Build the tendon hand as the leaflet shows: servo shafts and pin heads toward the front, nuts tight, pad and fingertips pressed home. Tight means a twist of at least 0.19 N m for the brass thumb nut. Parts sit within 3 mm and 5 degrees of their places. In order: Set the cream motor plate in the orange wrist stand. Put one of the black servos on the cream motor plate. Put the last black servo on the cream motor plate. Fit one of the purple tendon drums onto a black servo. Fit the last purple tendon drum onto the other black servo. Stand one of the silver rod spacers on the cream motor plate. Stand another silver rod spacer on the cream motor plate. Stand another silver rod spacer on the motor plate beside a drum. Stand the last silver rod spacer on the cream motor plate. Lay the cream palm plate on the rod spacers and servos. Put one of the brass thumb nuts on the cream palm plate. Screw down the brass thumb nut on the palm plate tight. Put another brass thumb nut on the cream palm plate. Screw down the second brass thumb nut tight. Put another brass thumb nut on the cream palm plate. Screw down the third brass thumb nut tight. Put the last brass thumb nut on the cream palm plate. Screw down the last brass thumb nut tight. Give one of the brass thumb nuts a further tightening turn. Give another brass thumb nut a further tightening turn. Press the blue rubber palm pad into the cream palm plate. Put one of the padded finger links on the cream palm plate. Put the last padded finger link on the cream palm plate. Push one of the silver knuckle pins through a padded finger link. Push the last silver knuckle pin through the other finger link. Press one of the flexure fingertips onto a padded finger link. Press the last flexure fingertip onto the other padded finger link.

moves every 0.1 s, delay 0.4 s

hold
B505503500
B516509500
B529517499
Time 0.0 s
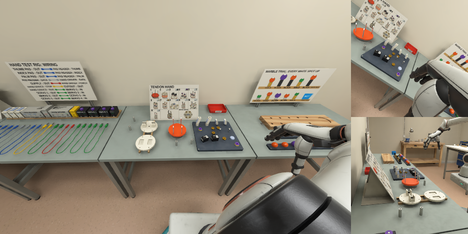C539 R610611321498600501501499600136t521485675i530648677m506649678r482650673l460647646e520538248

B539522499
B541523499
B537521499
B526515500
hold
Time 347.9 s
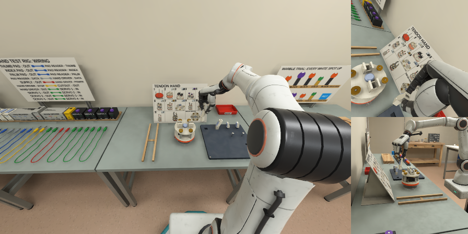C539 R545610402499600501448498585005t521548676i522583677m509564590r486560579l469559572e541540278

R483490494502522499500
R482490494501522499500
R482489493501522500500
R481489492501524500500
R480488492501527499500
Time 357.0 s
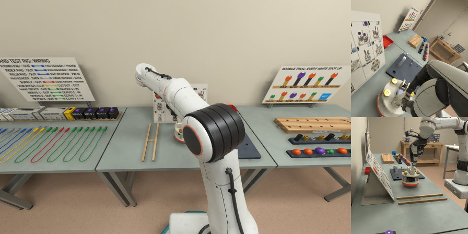C539 R501610388508600503600492505005t522548676i522583677m509564589r486561579l469559572e515547292

Rt500499500i500501500
Rt500499500i500501500
Rt500499500i500502500
Rt500498500i499502500
Rt500497500i499504500
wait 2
Ri500502500m500501504r500499502l500499502
Rt500499500i500502500m500500507r500497509l501497508
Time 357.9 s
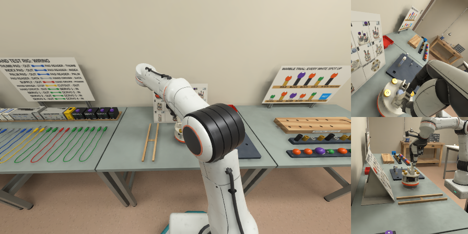C539 R501610388508600503600492505009t522545676i522586678m509564589r486561579l469559572e515547292

Ri500502500m500496509r500498506l501498505
Rm499498509r500499504l501498508
Rt500499501m499501505r500498505l501499506
Rm499502505
R501497499t500498500i500501500m500500503r500498504
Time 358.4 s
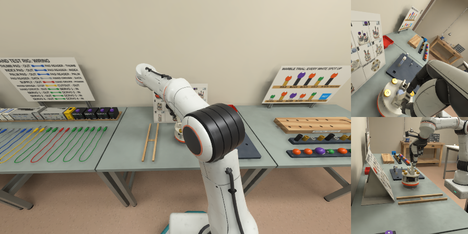C539 R501610388507600503600492505014t522542676i522591678m510564595r486558585l469557577e515547292

R500483500m500500503r500500503l500500501
R501470501m500500502
R516476503500500501500i499500500m500500502
R533492507
R544505508500501502500
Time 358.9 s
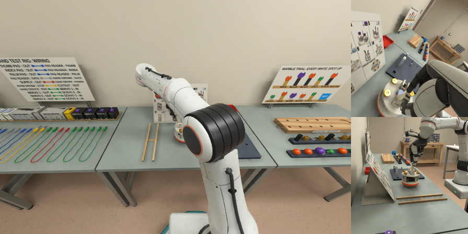C539 R501610388507600503600492505015t522541677i522592678m509562603r486556591l470556584e515547292

R547511508
R550514508500501501500
R549514509
R549516509
R547517509501500501500
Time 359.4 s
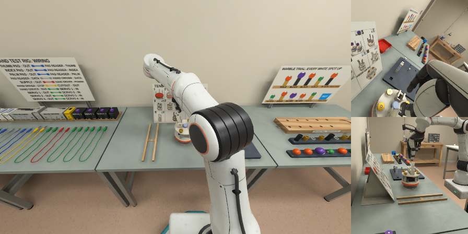C539 R512603391506600503600494504017t522540676i521593678m509562605r486556593l470556585e519546291

R546516511501501501500
R548515512
R548517512500500500500
R548519511501500501500
R548519511501501501500
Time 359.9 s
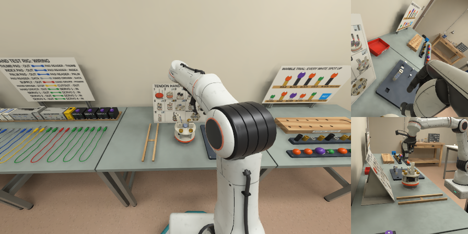C539 R538612396503600502600497504017t522540676i521593678m509562605r486556593l470556585e527544290

R547517510
R540514509
R530510507501500500500
R516504504
hold
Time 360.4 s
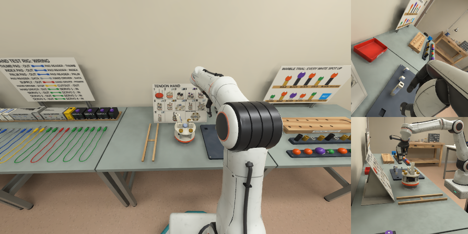C539 R564621403501600501600499502017t522540676i521593678m509562605r486556593l470556585e534546295

hold
hold
hold
hold
hold
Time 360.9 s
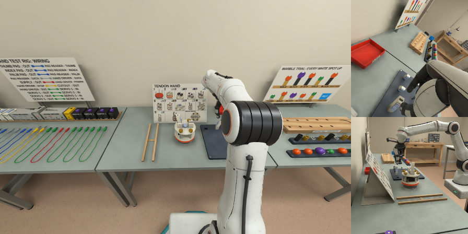C539 R577626406500600502600500502017t522540676i521593678m509562605r486556593l470556585e538548299

R499500499
hold
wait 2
R501510500
R502520501
R502523501
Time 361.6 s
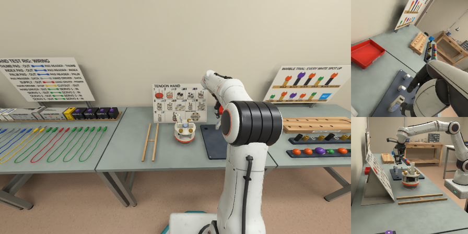C539 R576626406501600502600499502017t522540676i521593678m509562605r486556593l470556585e538548299

R501518500
R501509499
R500502499
hold
Rt500501500i500497500
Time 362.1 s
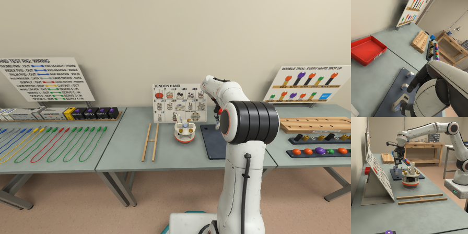C539 R577634407500600502600500502017t522540676i521593678m509562605r486556593l470556585e538549301

Rt500504500i501495500
hold
Ri500495500
Rt500503500i500495500
Ri500495500
Rt499503500i500495500
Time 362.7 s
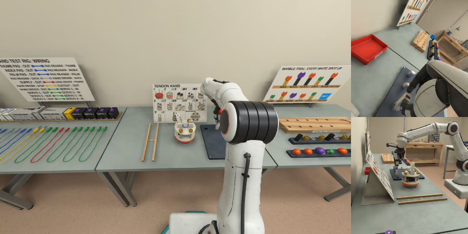C539 R577636407501600502600499502014t522541676i522591678m509562605r486556593l470556585e538550301

Rt500499500i500499499
Rt500506499i501493498m500500498r500501499l501500498
Rt501513496i502488495m500499495r500500496l501500496
Rt502518495i503485495
Rm500500495r500500496l501501496
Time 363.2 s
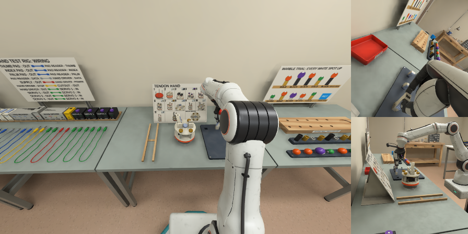C539 R577636407501600502600499502007t521545677i522584679m509562606r486556593l470556585e538550301

R501498499i502485495m500500495r500500496l501501496
R501493499r500500496
R500487498m500500496r499501496l500501497
R500483499m500500496r499501496l500501497
R501483500
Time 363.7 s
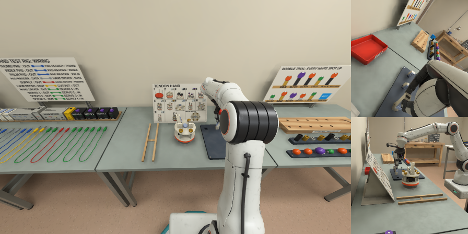C539 R577636407500600502600500502004t522546676i523582677m509562600r486556589l470556580e538550301

R501489501m500500496r500501497l500501497
hold
Rm500501496r500502498l500501498
hold
R498498498t502517495i502486495m500502498r499502499
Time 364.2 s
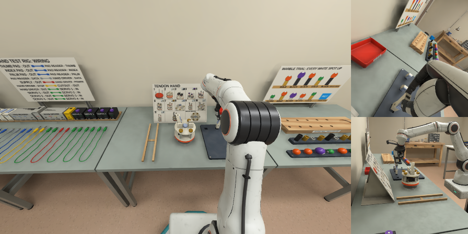C539 R577630407501600502600499502005t522546676i523582677m509562594r486557583l470558575e538549300

R488491494
R476483490500501500500r499502499
R466477488
R461475488500501501500
R459473486
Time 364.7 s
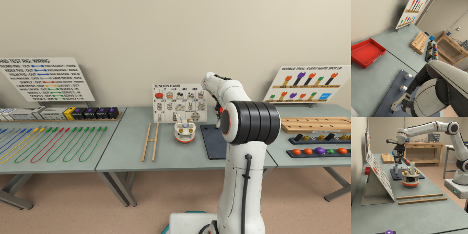C539 R577629407501600502600499502005t522546676i523582677m509564589r486559580l469559573e538549300

R460471484
R463469484499500501500
R464469485
R464470486499501502500
R462473486
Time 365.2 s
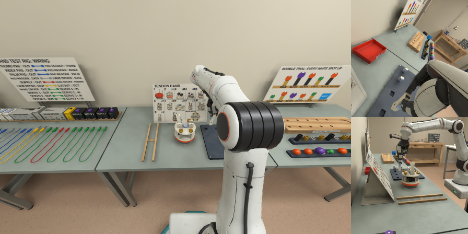C539 R557616400500600503600500501006t522546676i523582677m509564589r485561580l469559572e532545291

R463475486
R464479487
R473494489499500502500
R482510492
R492511496
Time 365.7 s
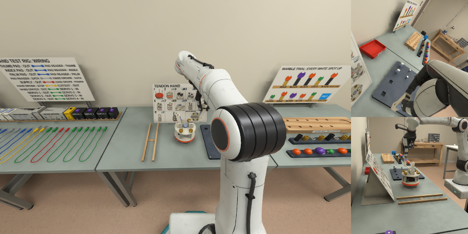C539 R536600393499600503600501500006t522546676i523582677m509564589r485561580l469559572e527543288

hold
hold
hold
hold
hold
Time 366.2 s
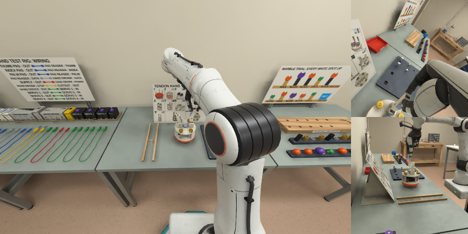C539 R525600390498600502600502500006t522546676i523582677m509564589r485561580l469559572e526543287

R502499498
hold
hold
hold
R500502498
R500505497
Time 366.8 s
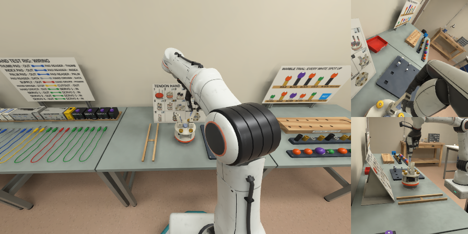C539 R525600390498600502600502500006t522546676i523582677m509564589r485561580l469559572e526543287

hold
R502500499
R501499499
R499499499
hold
R499499498
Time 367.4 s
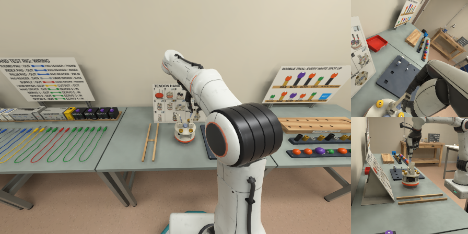C539 R525601389498600502600502500006t522546676i523582677m509564589r485561580l469559572e526543286

R500499497
R502499497
R503499498
R503500499
R501502499
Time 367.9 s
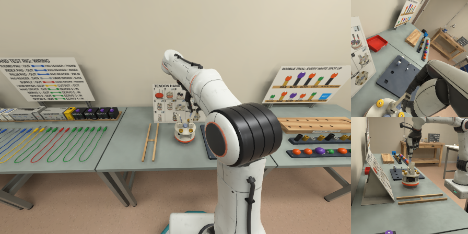C539 R525601389498600502600502500006t522546676i523582677m509564589r485561580l469559572e526543286

R499503499
hold
hold
hold
R501493499
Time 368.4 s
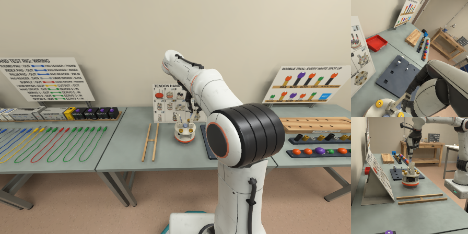C539 R525602389498600502600502500006t522546676i523582677m509564589r485561580l469559572e526543286

R501487499
R501489499
hold
Rt503517495i502487496
hold
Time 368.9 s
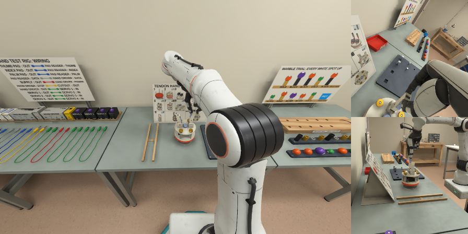C539 R525601389498600502600502500006t522546676i523582677m509564589r485561580l469559572e526543286

R501500499
R501503499
R502507499
hold
R502500500
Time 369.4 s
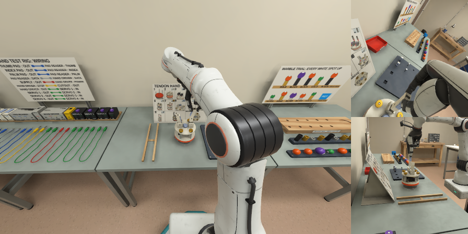C539 R525599389498600502600502500005t522547676i522583678m509564589r485561580l469559572e526543286

R501498500
R500499500
R499500499
R499500497
hold
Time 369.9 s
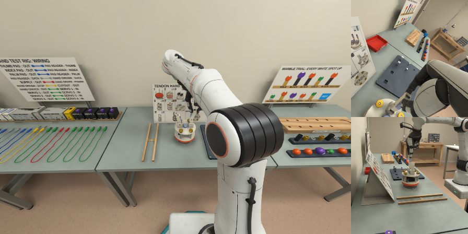C539 R525601389498600502600502500005t523547676i522583678m509564589r485561580l469559572e526543286

R501500497
R502500498
R502501499
R501502500
R500504500500500499500
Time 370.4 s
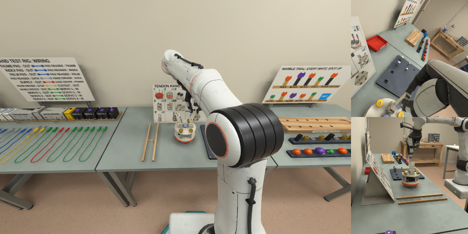C539 R525601389498600502600502500005t523547676i522583678m509564589r485561580l469559572e526543286

R500504500
hold
hold
R501497499
R500491499
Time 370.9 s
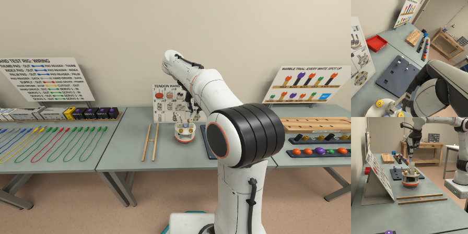C539 R525601389498600503600502500005t522548676i522583678m509564589r485561580l469559572e526542286

R501491499
hold
hold
hold
R499503499500497499500
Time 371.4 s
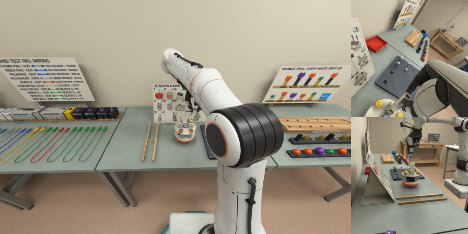C539 R525599389498600502600502500005t523547676i522583678m509564589r485561580l469559572e526543286

R499506500499495498500
R500504500t501516495i503485495
R502501500500499499500
R501500500
hold
R499500499
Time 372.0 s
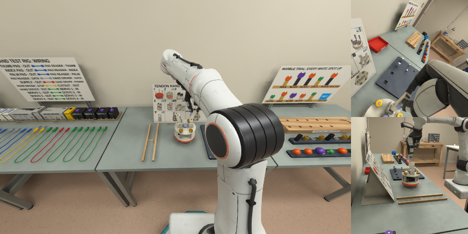C539 R525601389500600501600500504005t523547676i522583678m509564589r485561580l469559572e525542285

R499500498
R501500497
R502499496
R503499497
R503498499
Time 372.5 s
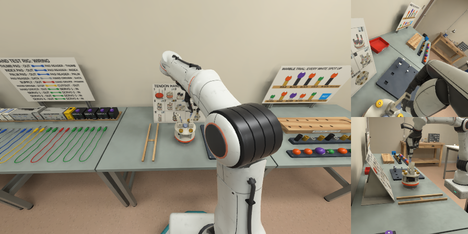C539 R525601389501600501600499505005t522548676i523583678m509564589r485561580l469559572e525543286

R503498501
R501499501
R499499501
R498499500
R499500499
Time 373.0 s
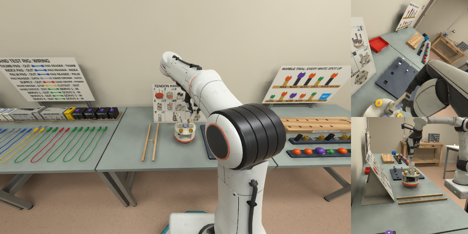C539 R525601388501600501600499505005t522548676i523583678m509564589r485561580l469559572e526542285

R499501498
R501502498
R503503499
R503502499
hold
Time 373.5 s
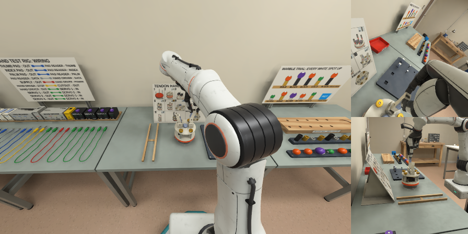C539 R525601389501600501600499505005t522548676i523583678m509564589r485561580l469559572e525543285

hold
R501505499500501499500
R501509499500503499500
R501507500
R502501501
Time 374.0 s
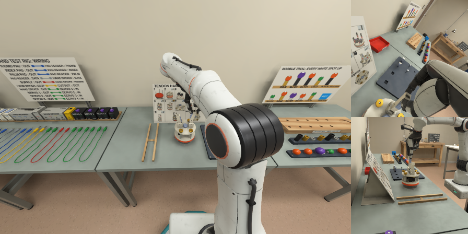C539 R525603389501600501600499505005t522548676i523583678m509564589r485561580l469559572e525542285

R501499500
R499500499
hold
R499500498
R500500497
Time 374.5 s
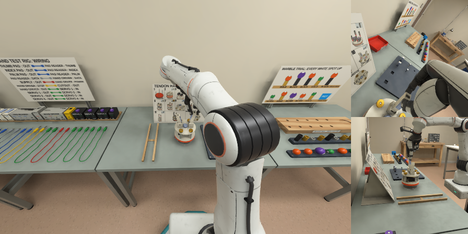C539 R525605389502600501600498502005t522548676i523583678m509564589r485561580l469559572e525543287

R501500496
R502500498
R503499500
R503499501
R502499501
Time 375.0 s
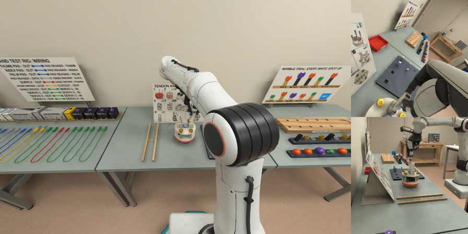C539 R525606389502600501600498502005t522548676i523583678m509564589r485561580l469559572e525543286

R500499501
R499499501
R498499499
R499501497
R501508497
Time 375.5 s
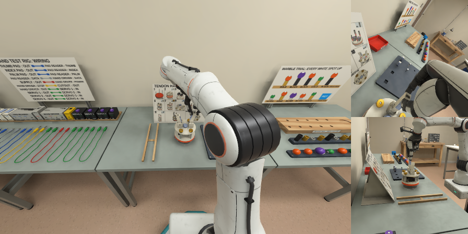C539 R525606389502600501600498502005t522548676i523583678m509564589r485561580l469559572e525543287

R502513498
R502509499
hold
Rt503515495
hold
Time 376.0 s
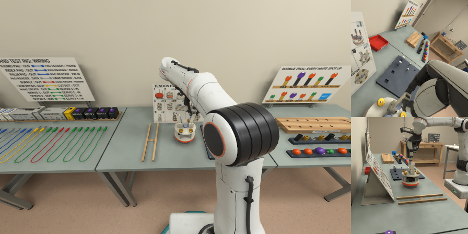C539 R525609389502600501600498502005t522548676i523583678m509564589r485561580l469559572e525543287

Rt502512497i501488497
Rt500504499i500496499
Rt499500500i500501500
Rt499499500
Rt500498500i500502500
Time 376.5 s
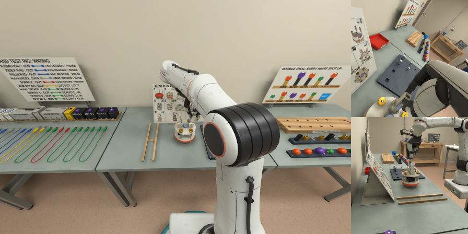C539 R525610389502600501600498502005t523548676i523583678m509564589r485561580l469559572e525543286

Rt500497500i500502500
Rt500495500i499506500m500499502r500499502l500499502
Rt500494500m500501505r500498506l500499504
Rt500497500m500499507r500498505l500498504
Rt499500501m499498511r500498509l501498507
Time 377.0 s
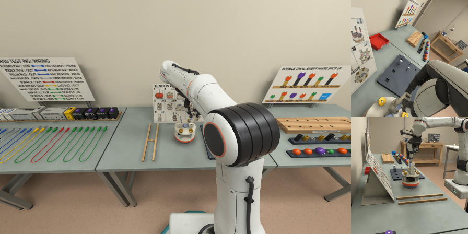C539 R525610389502600501600498502009t522545676i523586678m509564589r485561580l469559572e525543286

Rl501498506
Rm499501505r500499506l501501504
Ri499500500m500500503r500500503l501500502
Rm500500503r500500502l501500502
hold
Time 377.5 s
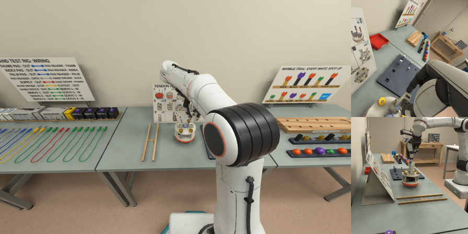C539 R525610389502600501600498502016t522540676i522592679m509563597r486558586l469557578e525543286

R501497499t500502500i500498500m500500502r500500501l500499502
R501482500
R503469501498499500500
R517475501494498499500
R533492502490497499500l501500500
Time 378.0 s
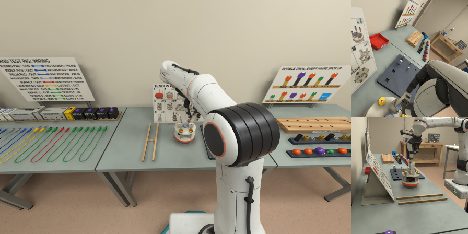C539 R525610389502600501600498502014t521541677i522592679m509562605r486557593l470556584e525543286

R543508502488496499500
R548517502488495498500
R547521501488496498500
R546520501489496498500
R547519501489496498500
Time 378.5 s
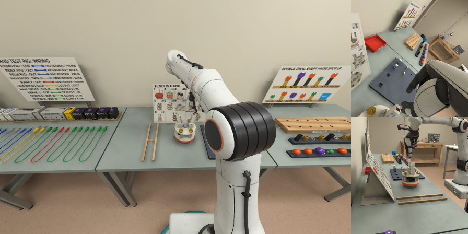C539 R537602389503599488600498507012t521543677i522590679m509562605r486557594l470555585e527545291

R549519500489495498500
R549518501489495497500
R547518502489495497500
R544520502489496497500
R543523502489496498500
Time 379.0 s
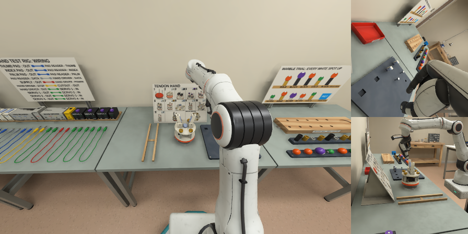C539 R563613389507594467599498515012t521543677i522590679m509562605r486557594l470555585e533548299

R540530500489495498500
R534535499490495497500
R521536499492496497500
R509532500494497498500
R502519500497498499500
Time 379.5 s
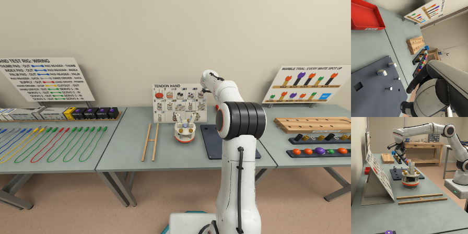C539 R585623389512585449597500523012t521543677i522590679m509562605r486557594l470555585e539554308

R500506499
hold
hold
hold
hold
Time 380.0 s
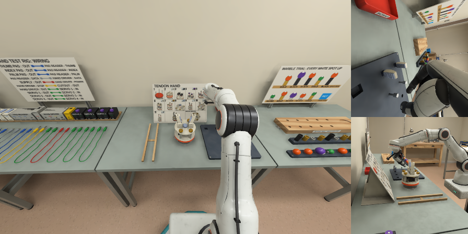C539 R593638388517578439596501528012t521543677i522590679m509562605r486557594l470555585e542561316

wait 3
R501511500
R502522501
R502524500499500500500
R501517500
R500509499
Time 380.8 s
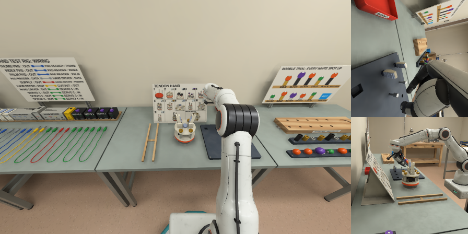C539 R593638388517578440596501528012t521543677i522590679m509562605r486557594l470555585e542561315

R500502499
hold
hold
Rt500506500i500493500
hold
